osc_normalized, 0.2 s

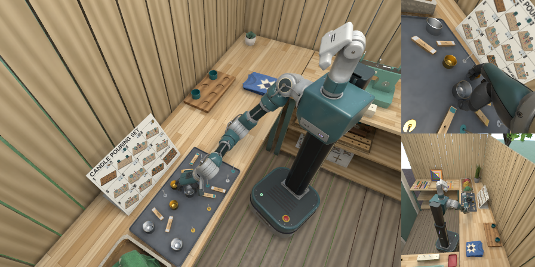R 613 -229 53, 0 1 -100, 68 -74 -1, 65, tips 15 7 124, 24 87 125, 6 87 125, -10 40 66, -21 39 60. Base. Camera 836 267 1187, -33 -51 -79, -79 62 -6

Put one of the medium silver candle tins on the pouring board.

[-0.007, 0.000, -0.063, 0.000, 0.000, 0.000, -0.35, 0.000, 0.000, 0.000, 0.000, 0.000, 0.000, 0.000, 0.000, 0.000, 0.000, 0.000, 0.000, 0.000, 0.000, 0.000, 0.000, 0.000, 0.000]
